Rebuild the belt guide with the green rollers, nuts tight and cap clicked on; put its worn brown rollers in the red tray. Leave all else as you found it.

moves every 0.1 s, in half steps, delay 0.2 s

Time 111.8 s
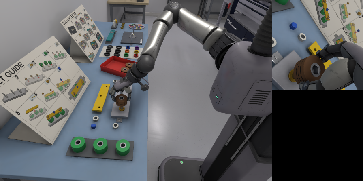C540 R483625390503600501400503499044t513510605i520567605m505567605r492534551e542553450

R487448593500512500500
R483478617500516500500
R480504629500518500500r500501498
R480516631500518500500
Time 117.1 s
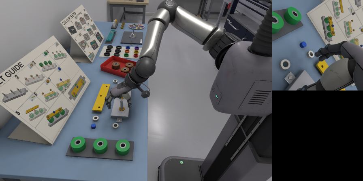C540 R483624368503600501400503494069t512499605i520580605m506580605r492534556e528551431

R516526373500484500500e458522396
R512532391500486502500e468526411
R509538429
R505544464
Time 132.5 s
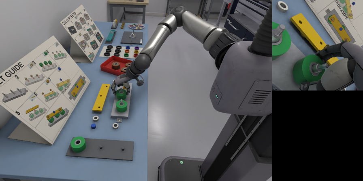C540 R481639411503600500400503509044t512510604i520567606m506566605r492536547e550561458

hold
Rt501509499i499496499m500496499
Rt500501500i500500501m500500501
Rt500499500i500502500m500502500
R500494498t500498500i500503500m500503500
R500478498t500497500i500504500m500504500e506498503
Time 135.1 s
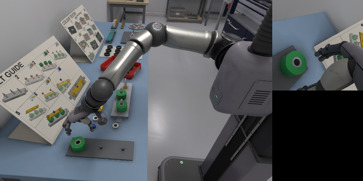C540 R446632344503600501401503486068t512499604i520580606m506579606r492534555e517564401

hold
hold
hold
hold
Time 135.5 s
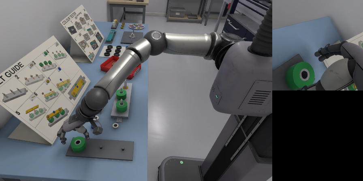C540 R444635341503600501401503484068t512499604i520580606m506579606r492534555e517567397

hold
hold
R500498502
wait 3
R506518501
R508536503
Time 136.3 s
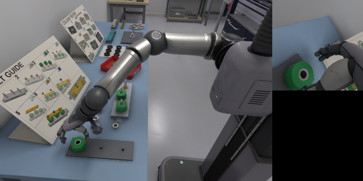C540 R444635342503600501401503484068t512499604i520580606m506579606r492534555e517567397

R508544501
R504536500t500505500i500497500m500497500
R502522498t500512500i500490500m500489500
Rt500512500i500490500m500489500
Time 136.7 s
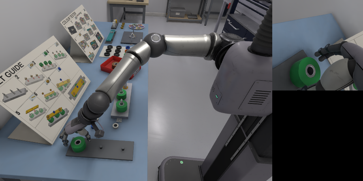C540 R444641342503600501401503484067t512500604i520579606m506579606r492534555e516570397

Rt500510500i500490500m500490500
Rt500504500i500497500
Rt500499500i500501499m500499499
Rt501508499i499498499m500496498r500500499
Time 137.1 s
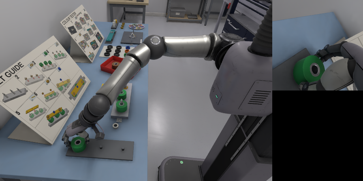C540 R444643342503600501401503484048t512509605i520570606m506569606r492534555e516571396

R500490498t501517498i499493499m499492498r500500497
R502480500t501523496i499490499m499489497
R504462502m500489498
R509448511500502500500t501522496i499488499m500487498r500500498
R517434530500504500500r500500498
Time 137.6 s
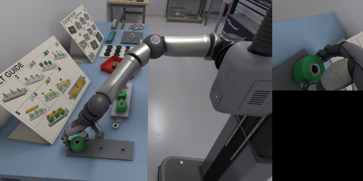C540 R444640342503600501401503484044t512511604i520569605m505568605r492534553e516570397

R529430553500506500500r500500498e509448571
R539436578500510500500m500488497r500500498
R545446597500510498500
R550460609500512498500r500500498
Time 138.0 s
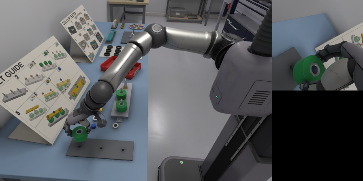C540 R448629350502600501401502488044t512511605i520568605m505567606r492534550e518561408

R553470616500512498500
R555476616500514500500
R553480616500514500500t501521496i499490499m500489497r500501499
R553482616502514498500e561486598
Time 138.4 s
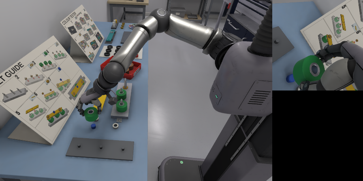C540 R457623370503600501400503495044t512511605i520568605m505567605r492534549e525553426

R555486616502512498500
R557488614500512498500
R558490612500512500500t501522496r500501499
R556492610500514500500
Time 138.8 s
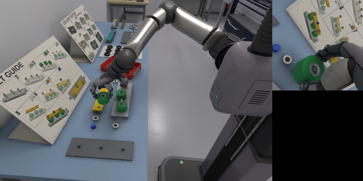C540 R467621390503600501400503503044t512511604i520568605m505567605r492535548e536551443

R556494610502514498500
R556496610502514498500
R556496610500512498500e604536568
R551500601500510500500
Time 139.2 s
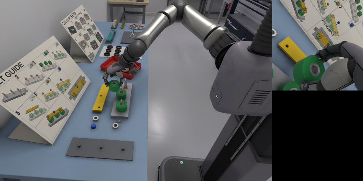C540 R477620410503600500401503511044t512511604i520568605m505568605r492536547e552553457

R544502591500510500500
R532506569502508500500
R524510548502506498500
R514508525
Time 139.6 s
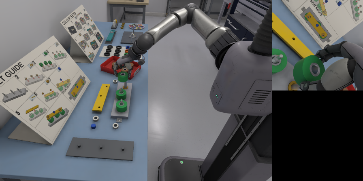C540 R485620427502600500401503517044t512511604i520568605m505568605r492536547e568560465

hold
hold
hold
hold
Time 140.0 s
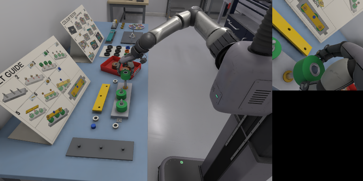C540 R486622431503600501402503518044t512511604i520568605m505568605r492536547e571562466

hold
hold
R498498496
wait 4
R500502498
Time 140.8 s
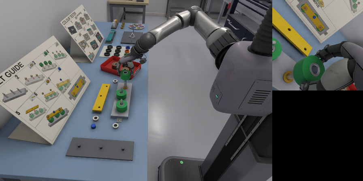C540 R486622430503600501402503518044t512511604i520568605m505568605r492536547e571562466

R500506498
R500516498
R500522496
R502530496
R502536498
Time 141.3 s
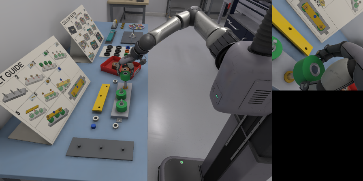C540 R486624430503600501402503518044t512511604i520568605m505568605r492536547e570562466

R502544500
R498548500
R500548500
R500540498
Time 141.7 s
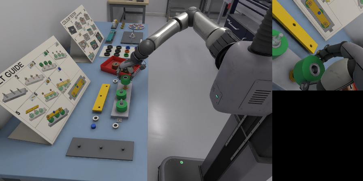C540 R486632430503600501402503518044t512511604i520568605m505568605r492536547e568563466

R500528498
R500518496
hold
R500502496
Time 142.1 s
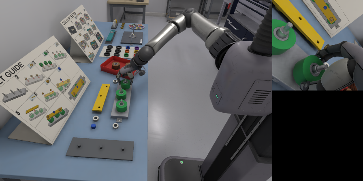C540 R486638430503600501402503518044t512511604i520568605m505568605r492536547e566564465

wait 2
R500498498t501511499i500494500m500494499
Rt501500500i500500501m500499500
Rt500499500i500502500m500501500
R500494498t500498500i500503500m500503500
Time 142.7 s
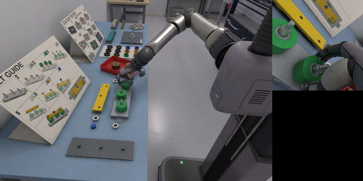C540 R486638430503600501402503518047t511509605i520569606m505569606r492536547e565564465

R500478498t500497500i500504500m500504500
R498458498t500492500i500507500m500508500r500499502
R500434498t501492500r500499504
R496420504t501505500i500497500m500495500r500498508
R478436524500502500500t501509500i500490500r500499507e514494503
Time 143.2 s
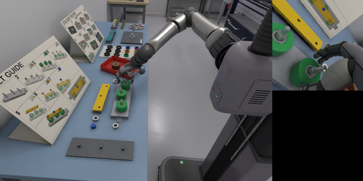C540 R486632430503600501402503518060t511503605i520576606m505576606r492535549e567563466

R455468546500504500500t501510500
R440510565500506500500t500504500i500497500m500495500
R435536568500506500500t500500499i500500499m500498500
R444556561500506500500t500505499i500497499m500496499r500500499
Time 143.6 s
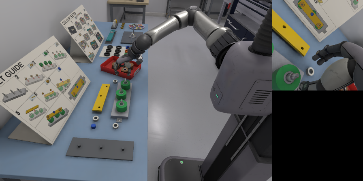C540 R480625437503600500402503520043t513512605i520567606m505568606r492534556e567561465

R457564550t500502500i500498500m500499500r499500500
R473562534t500506500i500496500m500496499r500500499
R484550519500502502500t500499500i500500501m501500500r500500501
R493530505m500501500
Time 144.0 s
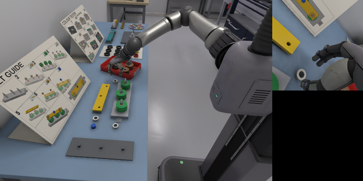C540 R471636447504600500403504522038t513515604i520565605m505565605r491534555e560562463

R498514500i500501500
Rm500501500
hold
hold
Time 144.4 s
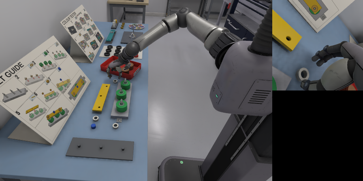C540 R470640448503600500403503523039t512513604i520565605m505566605r492534556e558563462

R502516502
R502534504
R502542504
R500534500t500504500i500496500m500496500
R500518500t500512500i500488500m500488500
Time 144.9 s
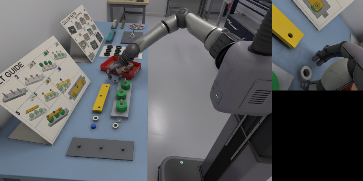C540 R470644448503600500403503523039t512513604i520565605m505566605r492534556e557564462

R500508498i500488500m500488500
Rt500510500i500488500m500488500
Ri500494500m500495500
Rt501503499i499497499m500498499r500500499
